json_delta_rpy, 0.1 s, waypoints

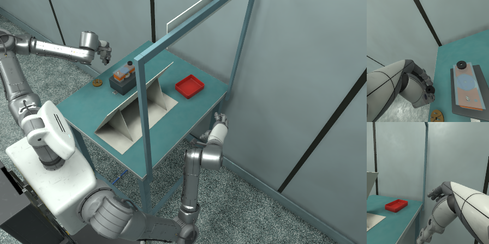R 645 -168 164, 34 63 -70, 89 2 45, 104, tips 9 -10 133, 25 112 135, 7 113 135, -11 113 131. L 581 494 147, 0 -1 -100, -78 -63 0, 18, tips 16 -32 134, 25 -67 135, 6 -65 135, -11 -46 60. Base. Camera -19 -591 1220, 45 39 -80, 70 -71 5

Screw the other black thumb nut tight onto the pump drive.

{"right": {"position": {"x": 0.2, "y": -0.1, "z": -0.1}, "thumb": {"thumb_x": 0.0, "thumb_y": 0.1, "thumb_z": 0.0}, "index": {"index_x": 0.0, "index_y": -0.1, "index_z": 0.0}, "ring": {"ring_x": 0.0, "ring_y": -0.1, "ring_z": 0.0}}, "left": {"position": {"x": -0.3, "y": -42.4, "z": 10.0}, "rotation": {"roll": 0.6, "pitch": 0.1, "yaw": 36.8}, "grip": 0.04, "thumb": {"thumb_x": 0.0, "thumb_y": -17.0, "thumb_z": -5.0}, "index": {"index_x": -1.5, "index_y": 9.7, "index_z": -3.0}, "middle": {"middle_x": -0.5, "middle_y": 8.4, "middle_z": -3.8}, "ring": {"ring_x": 0.1, "ring_y": 1.2, "ring_z": 1.1}}}
